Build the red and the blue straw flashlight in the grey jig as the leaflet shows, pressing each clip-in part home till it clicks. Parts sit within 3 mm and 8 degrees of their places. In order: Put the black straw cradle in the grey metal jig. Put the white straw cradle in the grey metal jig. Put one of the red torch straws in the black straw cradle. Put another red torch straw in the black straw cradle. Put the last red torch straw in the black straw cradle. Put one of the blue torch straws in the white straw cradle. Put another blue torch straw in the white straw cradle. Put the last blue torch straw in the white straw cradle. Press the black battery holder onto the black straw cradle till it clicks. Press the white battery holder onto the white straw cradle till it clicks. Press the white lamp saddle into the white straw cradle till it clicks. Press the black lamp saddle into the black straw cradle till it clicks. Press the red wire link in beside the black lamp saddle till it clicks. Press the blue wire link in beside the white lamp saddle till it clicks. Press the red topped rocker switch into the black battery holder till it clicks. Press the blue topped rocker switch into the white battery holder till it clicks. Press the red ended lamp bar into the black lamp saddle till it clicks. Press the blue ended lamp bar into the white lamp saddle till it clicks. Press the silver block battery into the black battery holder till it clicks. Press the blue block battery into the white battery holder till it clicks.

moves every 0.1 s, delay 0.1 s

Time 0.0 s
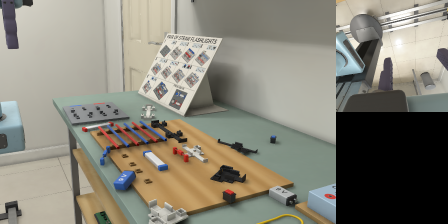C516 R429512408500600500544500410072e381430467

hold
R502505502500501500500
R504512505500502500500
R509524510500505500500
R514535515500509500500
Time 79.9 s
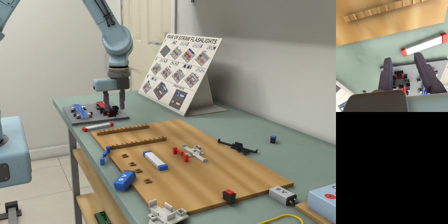C516 R465568500500600500410500456036e419450492

R519500439499497500500
R519501439500497500510
R519500439500497500500
R520499439500497500500
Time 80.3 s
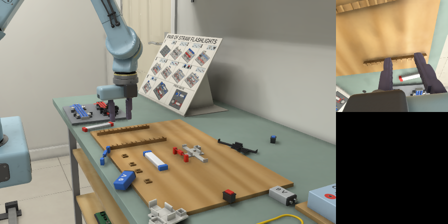C516 R474568471500600500413500451043e433447473

R519500441500496500500
R518501441500496500500
R518501440499497500500
R519500440499497500500
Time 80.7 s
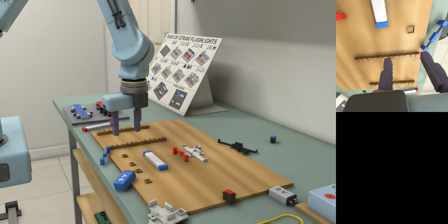C516 R482568445500600500416500446046e442447457

R520500439500497500500
R521500439500497500500
R520501440500497500500
R518501441500497500500
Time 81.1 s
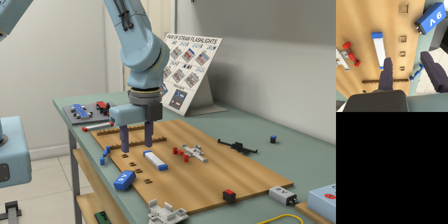C516 R491568419500600500419500442046e450450441

R518501440500497500500
R518501442
R516501448500498499500
R514502455
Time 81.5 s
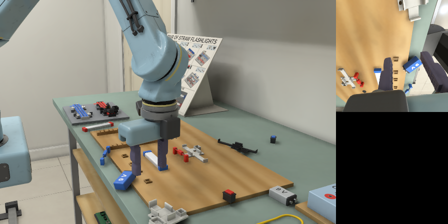C516 R498569397499600501421500439046e454455429

R511503463499499500500
R509506471499499500500
R505508482
R502509491
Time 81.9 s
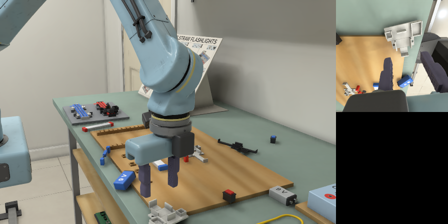C516 R503571381500600500422500438046e459461418

R501505498
R501502500500500500500
R500500500
hold
R500500500500500500494
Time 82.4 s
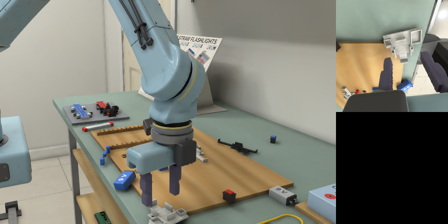C516 R503573381500600500422500438046e459462417

R499503500
R498507500
R499509500
R499510499
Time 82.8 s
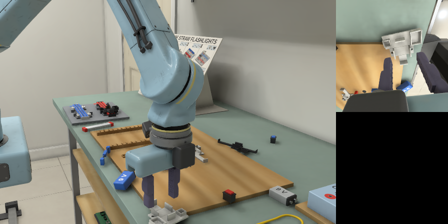C516 R502574381500600500422500438040e460463416

R499509499
R498507499
R499504499
hold
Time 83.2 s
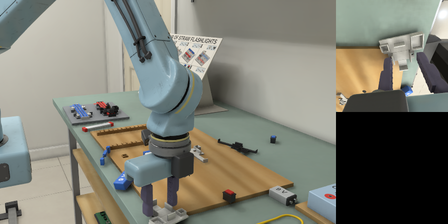C516 R502578380500600500422500438040e461465415

R500500500
R500500500500499500460
hold
R500500500
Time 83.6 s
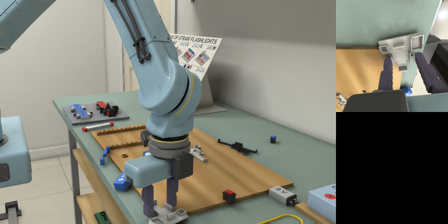C516 R502578380500600500422500437031e461465415

hold
hold
hold
R500493500
R499486502
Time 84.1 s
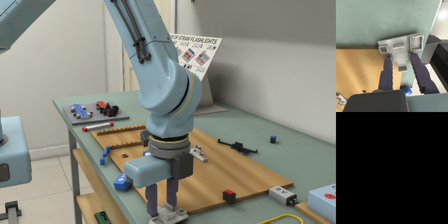C516 R502578380500600500422500437030e461465415

R495482509500496500500
R490483517500492500500
R483485532500486500500
R476489547500480500500
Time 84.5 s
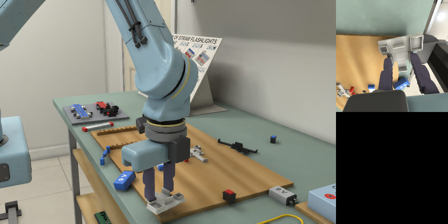C516 R499570385500600500428500431030e455457420

R472494554500475500500
R470497555500471501500
R470499556500468501500
R470501557500466500500
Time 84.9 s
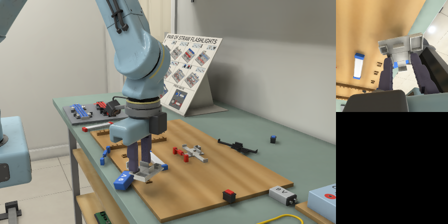C516 R488568406500600500455500411030e448449427

R469501557500464500500
R470500555500463500500
R470500555500461500500
R470500555500460500500
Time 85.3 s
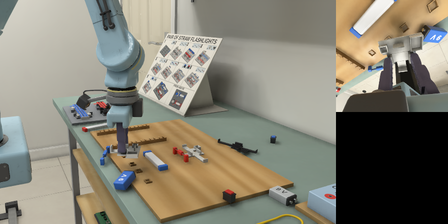C516 R473568433500600499514499401030e439442438

R471501555500460501500
R471501556500460501500
R471501557501459500500
R471499557501460500500
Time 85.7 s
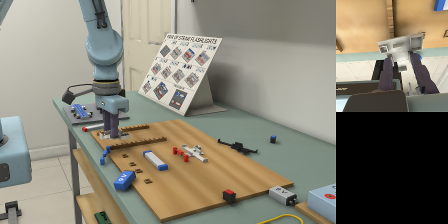C516 R460569457500600499569500427030e434440451

R471500557500461500500
R472501556500463500500
R471500556500464501500
R471498554500467501500
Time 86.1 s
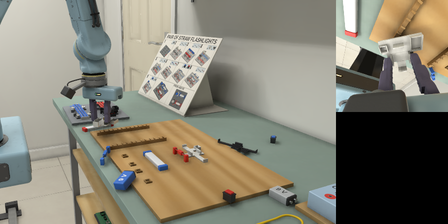C516 R448569482500600499597500477030e428441465

R471498553501469500500
R471499553501471500500
R473501548500476500500
R477503543500481500500
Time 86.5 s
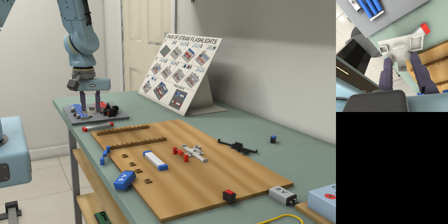C516 R436568502500600500598500518030e423442474

R481504536500486500500
R485504527500491500500
R491506517501495500500
R496508509501497500500
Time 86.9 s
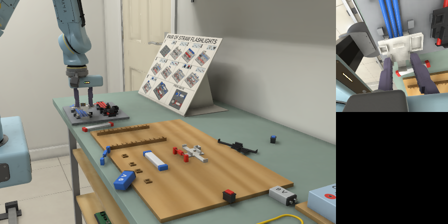C516 R428570517500600499592500540030e419445483

R499505503
hold
hold
R500501500
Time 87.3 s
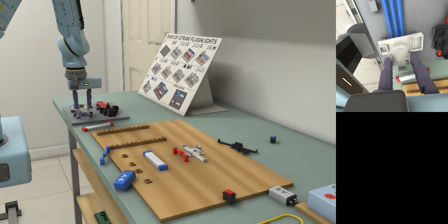C516 R427572520501600500591500542030e420446486

hold
R500503501
R500505501
R500505501
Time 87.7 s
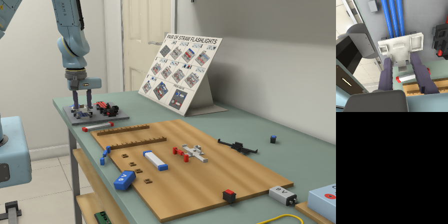C516 R427572520500600500591500542030e420447487

R500504501
R500503500
R500504500
R499504500
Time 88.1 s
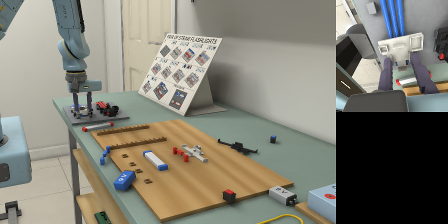C516 R427574520500600500591500542030e420448489

R499504500
R500505500
R500506500499500501500
hold
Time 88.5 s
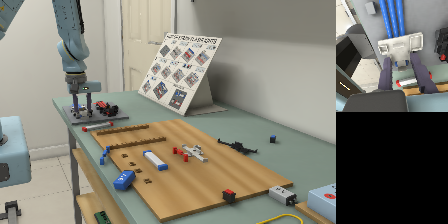C516 R426575520501600500591499542030e420449490

hold
R499503499
R498501499499500501514
R498500499500500501506
hold
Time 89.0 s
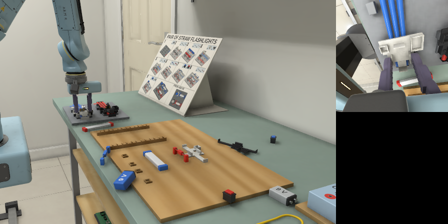C516 R426575520500600500591500542036e420449489

hold
hold
R500498500
R499496500
R499490500
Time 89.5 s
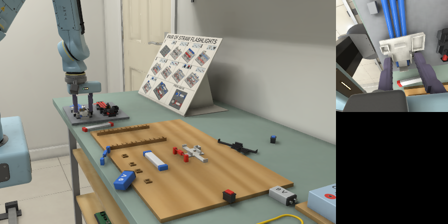C516 R426575520500600500591500542036e420449489

R502485498
R510485491
R518490482e504492482
R530493472e512494478
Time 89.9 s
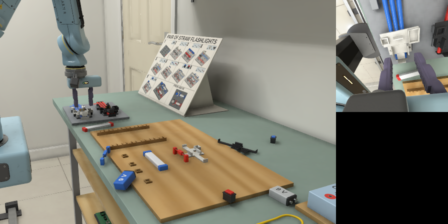C516 R429569517500600500591500542036e421444481

R540495465e520496472
R546498460500499500500e525498468
R546500457500499500505e526500467
R546501457e525502467
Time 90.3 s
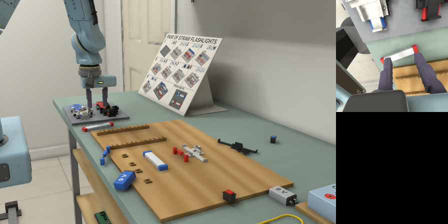C516 R443568504500600500591500542036e428443472

R546501458e524504468
R546500459e523505467
R547499459500499499500e521506466
R547500458
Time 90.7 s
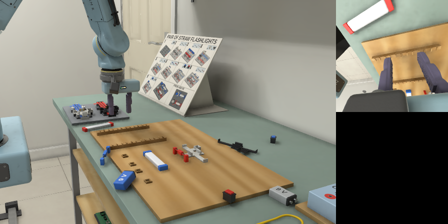C516 R463568486500600500590500543041e438445457

R545500458
R545500457
R547500457500499500500
R546501459
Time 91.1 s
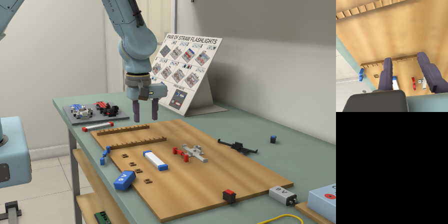C516 R486568465500600500590500544041e449450439

R546502460
R542503464
R536503469
R529504475
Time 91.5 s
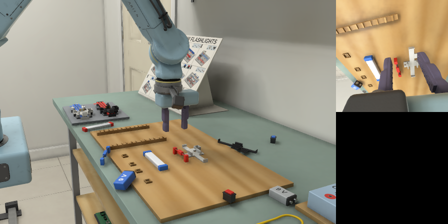C516 R503568451500600500590500544041e455455430

R523505480
R514507487
R506509493
R502506498
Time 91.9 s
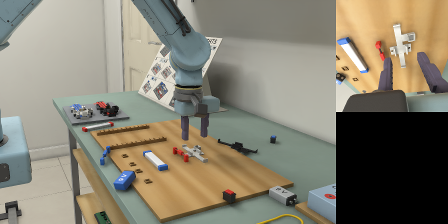C516 R513571442500600500590500544041e459461424

hold
hold
hold
R499505500500499500494
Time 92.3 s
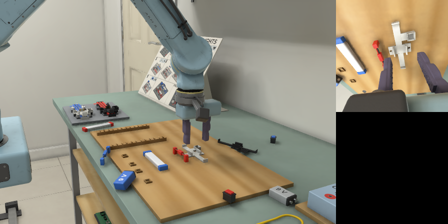C516 R513572441500600500590500544041e460462424

R499509500
R499511500
R500511500
R501509500
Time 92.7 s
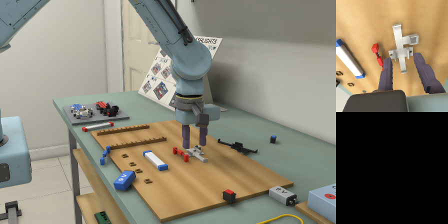C516 R513576442500600500589500545035e462463424

R502507501
R502503501
R502502500
hold
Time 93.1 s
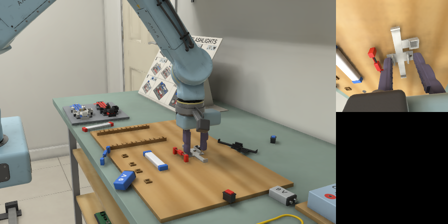C516 R514578442500600500589500545035e463465424

hold
R500499500500501499465
hold
R500500500500500500500
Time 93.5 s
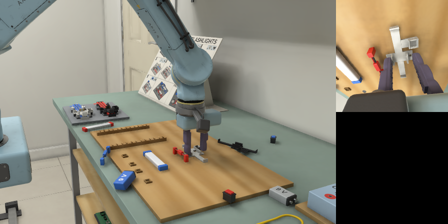C516 R514578442501600500590499544027e463465425

hold
hold
hold
R500494500
R499486502
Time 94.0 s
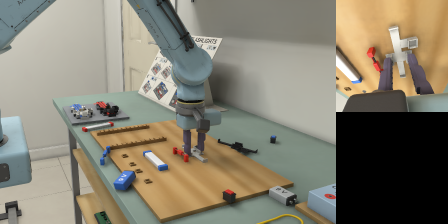C516 R514578442500600500590500545026e463465424

R495480507500505500500
R488480513500510500500
R478484526499517500500
R469488538499525500500
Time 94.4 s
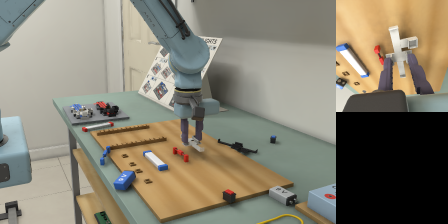C516 R511570446501600500594499535026e457458430

R462493545500531500500
R460496545500535500500
R460499544500539501500
R460500546500543501500
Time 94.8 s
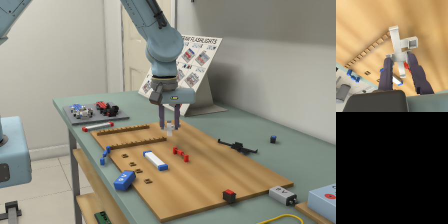C516 R497568462501600499600499495026e451452442

R460500545500545500500
R460500546500546500500
R459501548500547500500
R461501547500547500500
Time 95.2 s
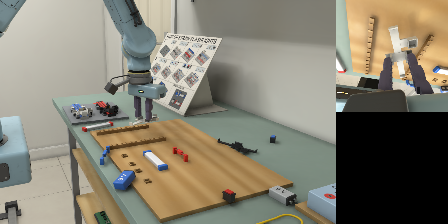C516 R479568482500600500576500435026e441447462

R462500545500546500500
R461500544500546501500
R461499544500545501500
R461500545500545500500
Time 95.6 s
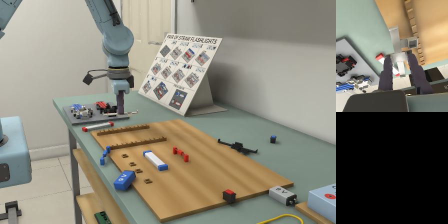C516 R460568504499600499507500400026e422447484

R461500545500544500500
R460501546500543500500
R459501546500540500500
R460502545501536500500
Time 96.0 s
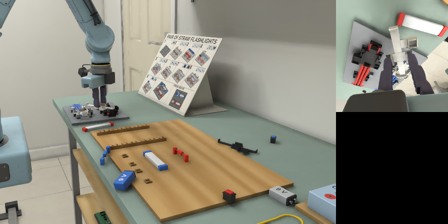C516 R445568521499600499451499413026e408448495

R464503541501531500500
R467503538500526500500
R473503531500519500500
R479504524500513500500
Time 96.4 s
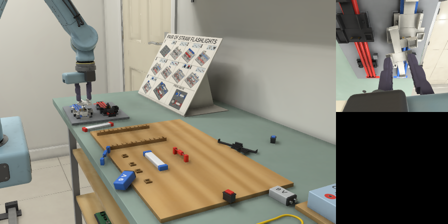C516 R429569539500600500417499445026e390454506

R487507516501508500500
R494509508501504500500
R498507502500502500500
hold
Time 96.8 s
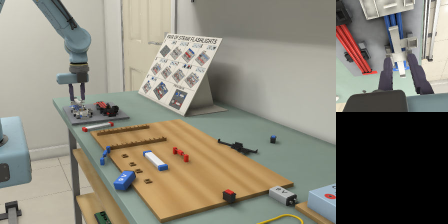C516 R422572546500600500409500458026e384458511

R500500500
hold
hold
R500502500
R501504501
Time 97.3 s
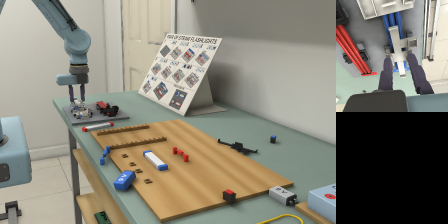C516 R422572546500600500409500458026e384458511

R501505501
R500504500
R500503499
R500503500
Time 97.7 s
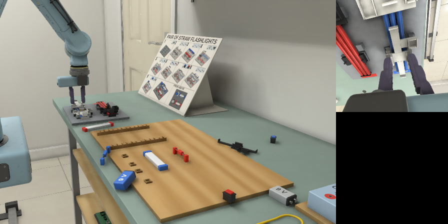C516 R422574547500600500409500458026e385460512

R500504500
R500504500
R500505500
R500506500
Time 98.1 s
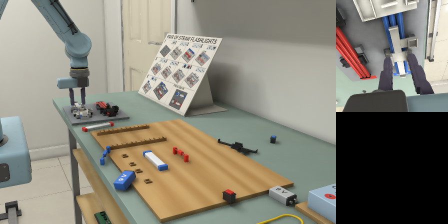C516 R423575546500600500409500458026e385460512

R500506500
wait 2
R500503500
R500501501500500500514
R500501501500500500506
hold
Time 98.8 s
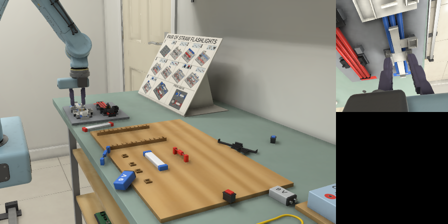C516 R423575546499600500409499458028e385460513

R500500500
hold
R501498500
R501495501
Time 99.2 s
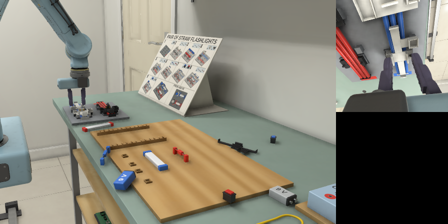C516 R423575547499600500409499458032e385460513

R502490501
R503485499
R512486492
R523490484500498500500
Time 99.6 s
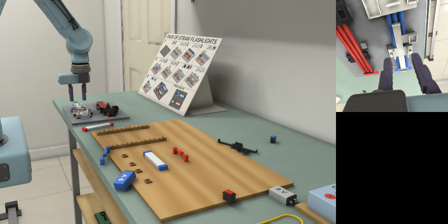C516 R425570545499600500409500458032e386457510

R536494476500496501500
R545496470500495502500
R551499467500494502500
R553501466500493502500
